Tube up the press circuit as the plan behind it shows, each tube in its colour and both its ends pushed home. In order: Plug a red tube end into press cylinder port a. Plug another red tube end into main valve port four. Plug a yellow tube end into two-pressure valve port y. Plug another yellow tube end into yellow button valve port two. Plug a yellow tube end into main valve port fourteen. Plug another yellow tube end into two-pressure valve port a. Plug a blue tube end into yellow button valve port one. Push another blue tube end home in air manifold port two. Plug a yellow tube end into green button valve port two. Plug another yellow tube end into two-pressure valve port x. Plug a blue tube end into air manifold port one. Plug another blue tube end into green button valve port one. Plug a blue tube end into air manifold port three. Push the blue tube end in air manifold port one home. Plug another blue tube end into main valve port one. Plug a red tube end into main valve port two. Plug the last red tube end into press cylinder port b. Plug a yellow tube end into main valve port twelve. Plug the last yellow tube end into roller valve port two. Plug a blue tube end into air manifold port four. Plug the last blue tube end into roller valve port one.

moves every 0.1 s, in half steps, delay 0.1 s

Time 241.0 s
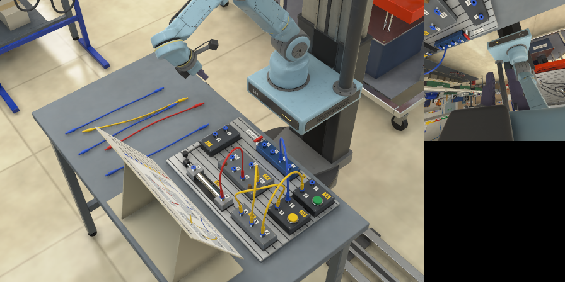C548 R479777572547585525453500588020e505728623

R494536517503498494500
R490558525505498489500
R491570531507498487500
R487578529509496487500
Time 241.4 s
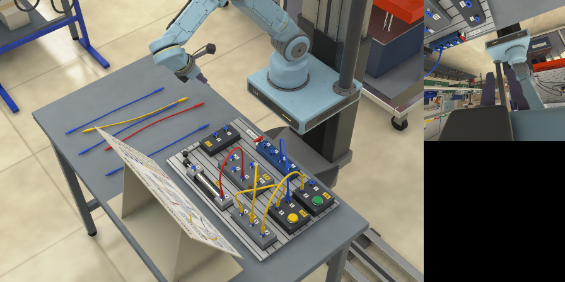C548 R478787576552581528452500588020e501730624

R488578521509496487500
R490582517509498487500
R490582517507498487500
R493584515507496485500
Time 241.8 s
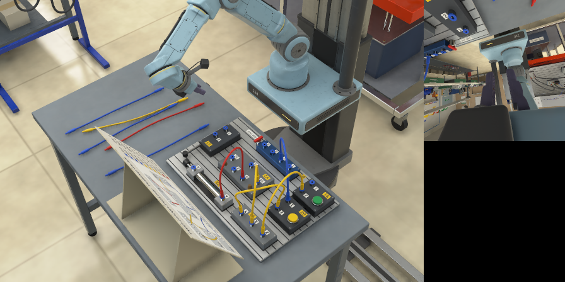C548 R476802580558574534450499587020e495736622

R495586511507496487500
R497588508507498491500
R501584506505498493500e462550485
R500584504504498496500
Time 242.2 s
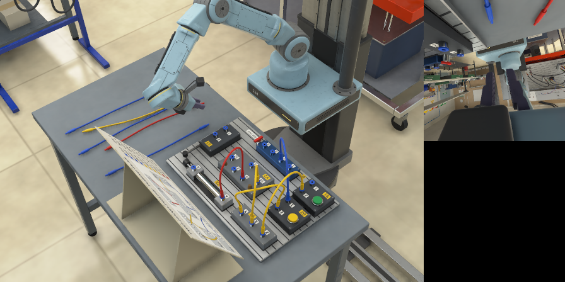C548 R475821583564566539448500585020e486746618

R498576502500500498500
R500556500
R500538500500500500500
R500520500
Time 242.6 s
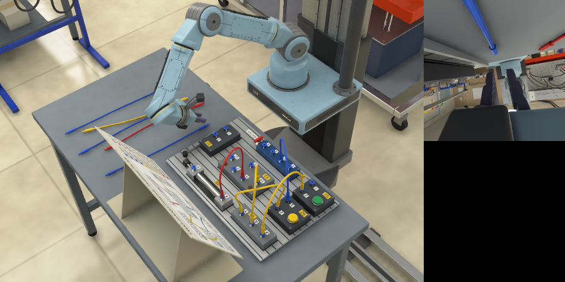C548 R475838584565564540448500585020e480755616

hold
hold
hold
hold
hold
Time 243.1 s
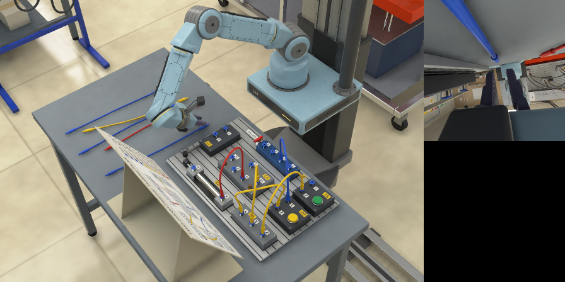C548 R475840584565564540447500585020e479757615

R502500498
hold
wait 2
R500508502
R500514502
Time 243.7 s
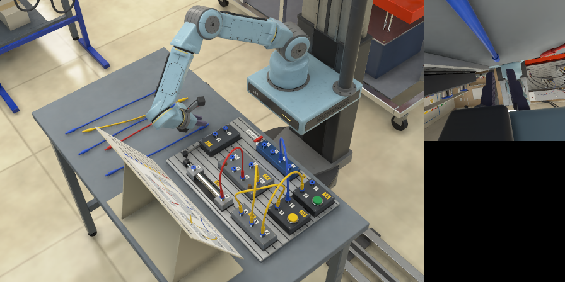C548 R475840583565564540447500585020e479757615

R498522502
R498528502
R500522502
R502514502
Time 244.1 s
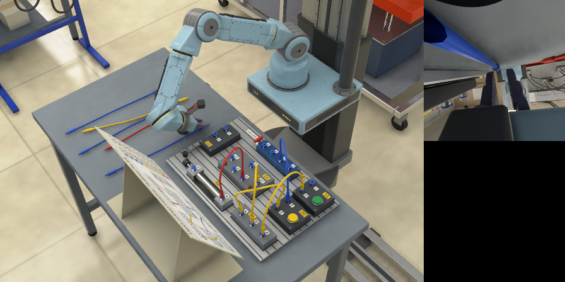C548 R475845584565564540447500585020e478759614

hold
hold
R498500500500500500480
hold
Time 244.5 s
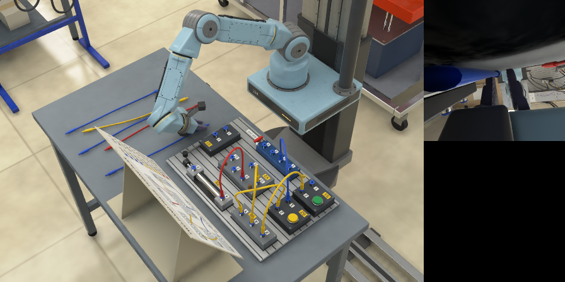C548 R475846584565564540447500585020e477760614

hold
hold
hold
hold
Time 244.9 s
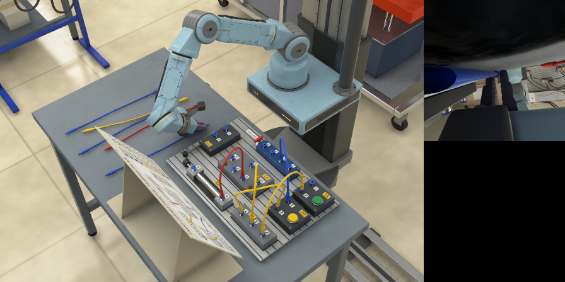C548 R475846584565564541447500585009e477760614

hold
hold
R498484498497500506500
R496462496491500515500
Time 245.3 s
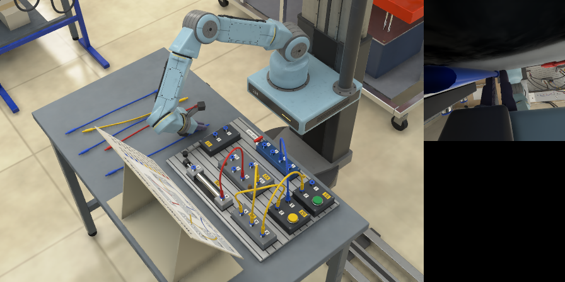C548 R475846584565564540447500585008e478759615

R494436497486498523500
R490420499484496528500
R488410503486496525500
R485404507488496523500
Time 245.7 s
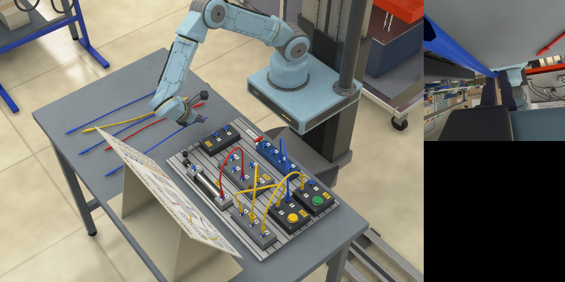C548 R473834584554577535446499584008e485747619

R485404511490494521500e552436539
R485402515492492521500
R486406517494490521500
R485406515494488523500
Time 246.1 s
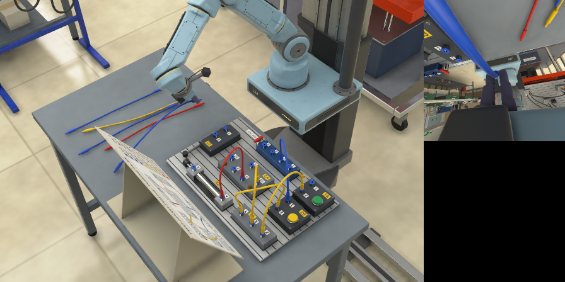C548 R470813586538587530443497582008e497732627

R488422517496486526500
R488436519501484528500
R490448519503482528500
R490456517505482528500
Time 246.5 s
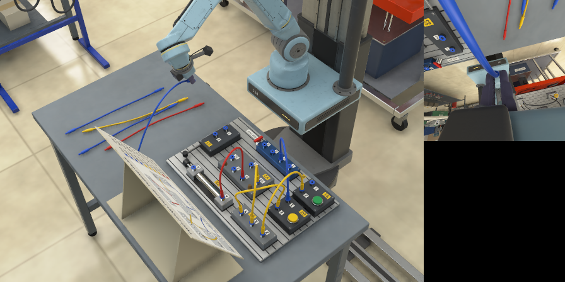C548 R467793590514594532435485574008e513721633

R490462519507482529500
R490466519507482529500
R490470519505482528500
R492474517505482528500
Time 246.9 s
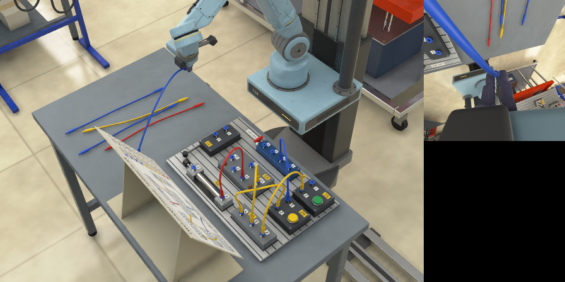C548 R465786594492593536431469565008e521717635

R496476516507482528500
R499478514507482528500
R499480512505482530500
R501480510503482530500
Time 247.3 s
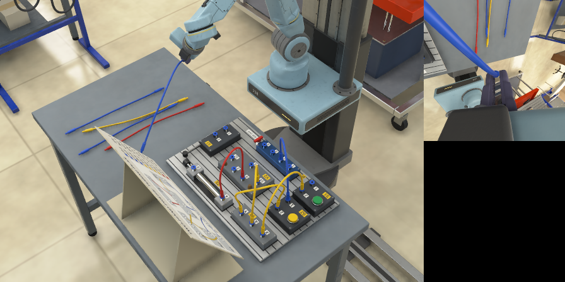C548 R463781598468587537431452554008e531713639

R503480508499482528500
R505482506495484529500
R506482503491484529500
R506482499484486526500
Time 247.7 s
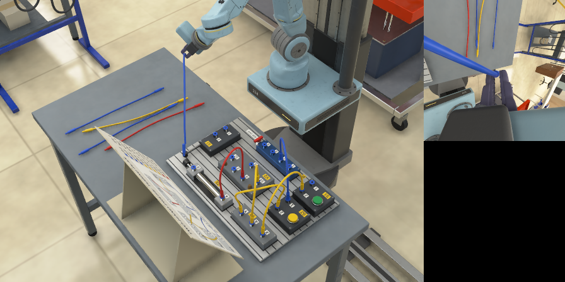C548 R464776600445578531436437545008e542711643

R506484499480488524500
R506486501478488524500
R508488501476488522500
R510490499474488519500
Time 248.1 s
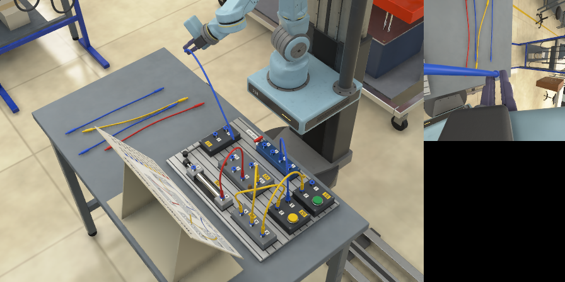C548 R465773599428568514445432548008e553709649

R515492493473492513500
R523492484470496505500
R541494464469500495500
R557494446471504489500
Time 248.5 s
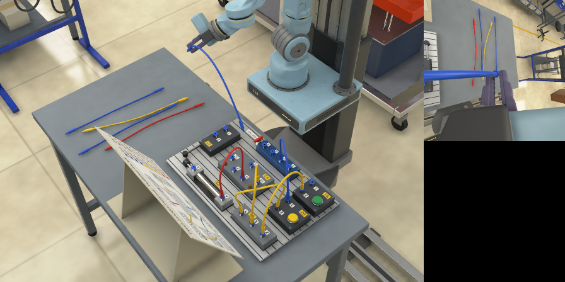C548 R468771598422562496448438559008e563709653

R566494436474506484500
R570496433476506482500
R578498432478506482500
R580500434480506484500
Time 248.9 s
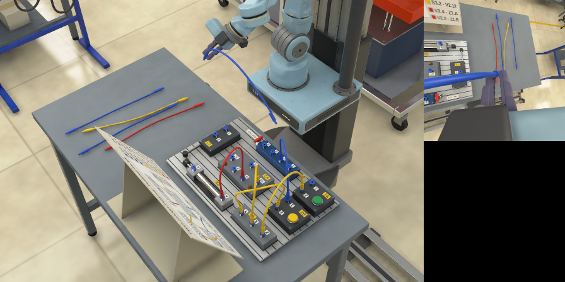C548 R483770584428568486445457572008e566709655

R580508436485506487500
R579518438487506489500
R581526438489506491500
R579530442489506493500
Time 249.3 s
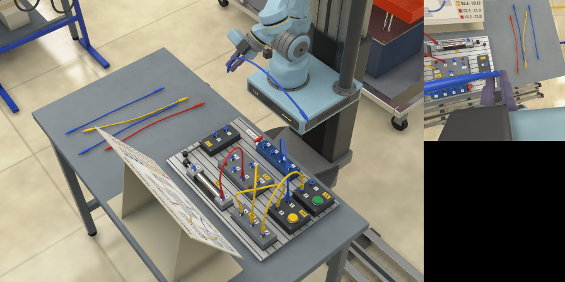C548 R500771570434572480446472579008e564709653

R577536445491504493500
R577540447491504493500
R572542451491504495500
R562540458493502495500
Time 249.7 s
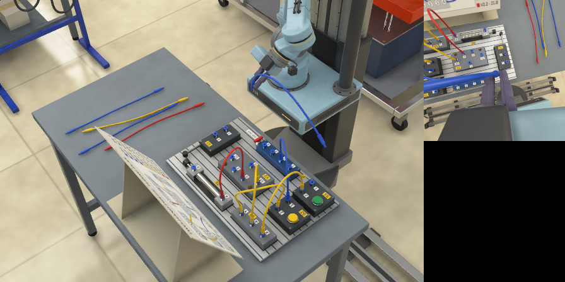C548 R520780556437574477448482584008e552710642

R547532467493502495500
R532524475
R517512486
R506504495
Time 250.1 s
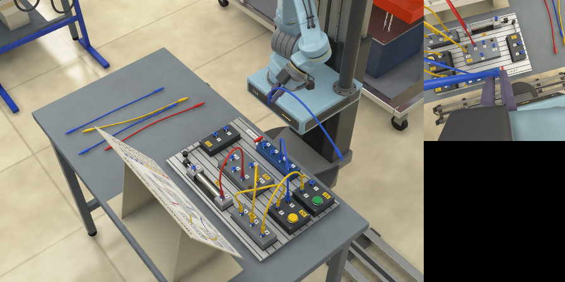C548 R529786550438575476449486585008e548711635

hold
hold
R513510489498500498500e484506483
R528520475
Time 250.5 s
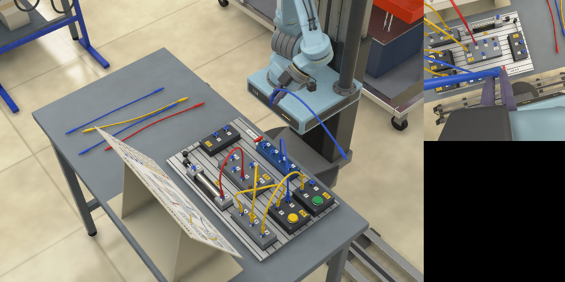C548 R530787550439575475449486585008e547711634

R541532464498500498500
R548542459496500496500
R546554456494500497500
R540560454494500497500
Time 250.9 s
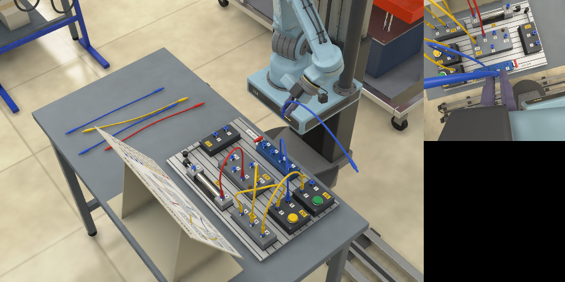C548 R539795542440576474449489585008e541715622

R538566456496498496500
R530570459495498494500
R517568462493500495500
R503568466493500495500e480542440
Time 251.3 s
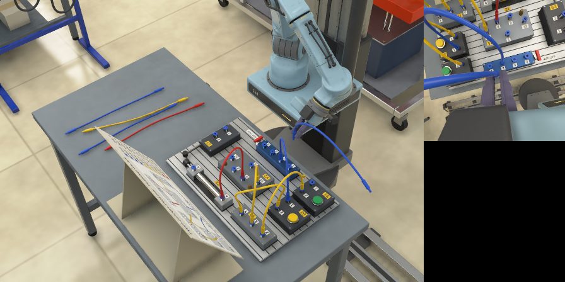C548 R546811531443576470449495586008e538726601

R489566467493500495500
R481562470494500497500
R484550481
R493534491498498498500
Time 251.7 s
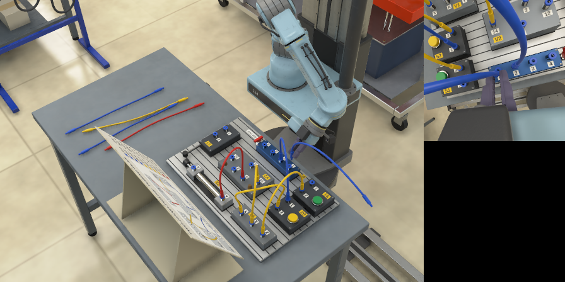C548 R544824525445577467449499586008e534732593

R496518498
hold
R500500500
hold
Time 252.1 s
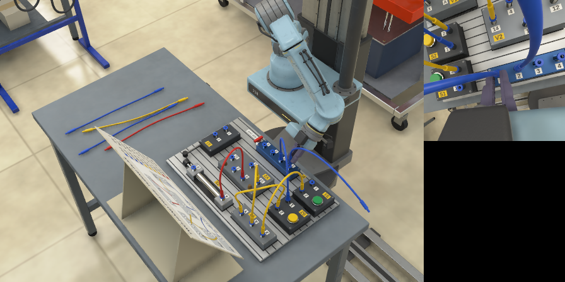C548 R543827525445577466448500585008e533735590

hold
hold
hold
hold
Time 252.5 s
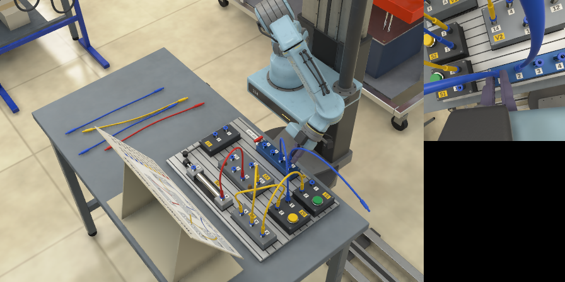C548 R543827524445577466448500585008e533735590

hold
hold
hold
hold
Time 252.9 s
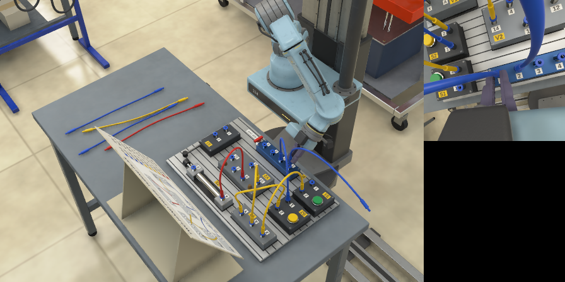C548 R543827524445577466448500585008e533735590

hold
hold
R500504502
R498508502
hold
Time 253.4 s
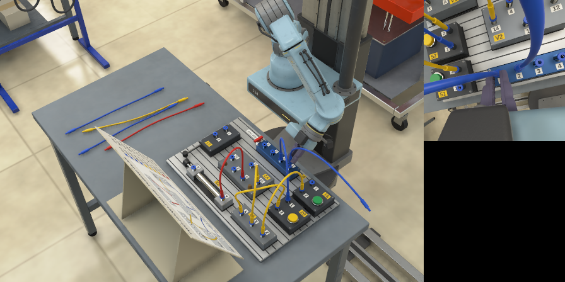C548 R543827525445577466448500585008e533735590

hold
hold
R500502500
R500504500
R498506500
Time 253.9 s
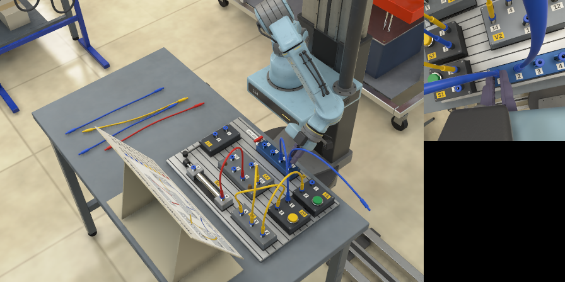C548 R543828525445577466448500585008e533735590

R498508500
hold
hold
hold
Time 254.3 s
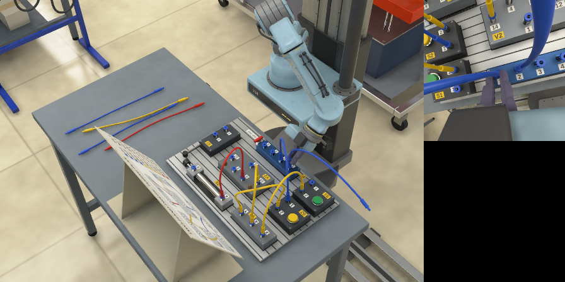C548 R543829525445577466448501585008e533736589

R500510500
R500516500
R500520498
R500520498
R498522498
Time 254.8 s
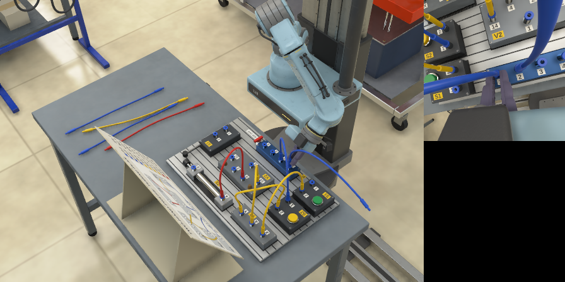C548 R543830525445576466448500586009e533736588

R498522498
hold
R498518498
hold
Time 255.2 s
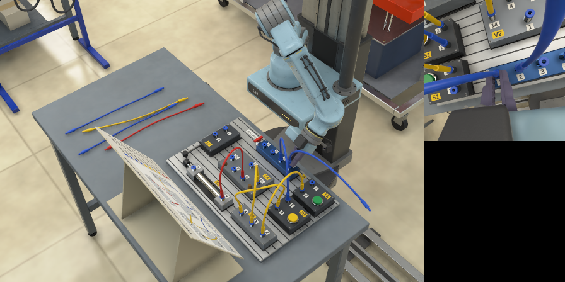C548 R543832525444576466448500586009e533737588

hold
hold
hold
hold
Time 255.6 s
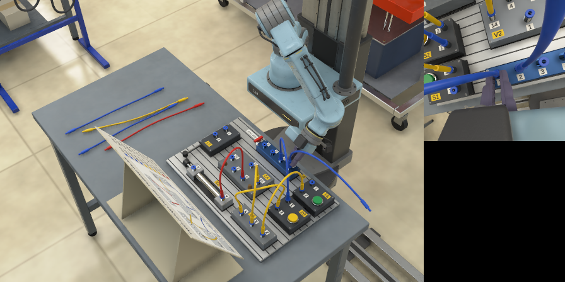C548 R543832525444576466448500586009e533737588

hold
hold
hold
hold
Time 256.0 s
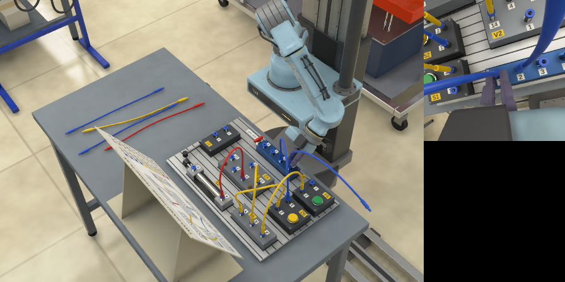C548 R543832525444576466448500586009e533737588

hold
hold
hold
hold
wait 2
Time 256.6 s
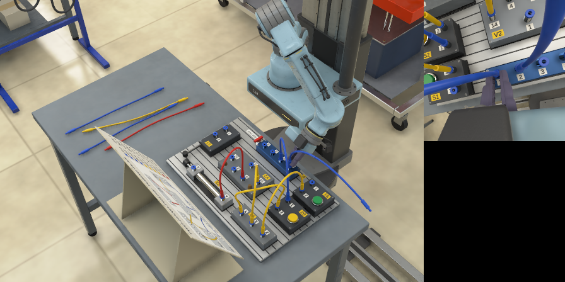C548 R543832525444576466448500586009e533737588

hold
R498510500
R500502500
R500496500
R500492500
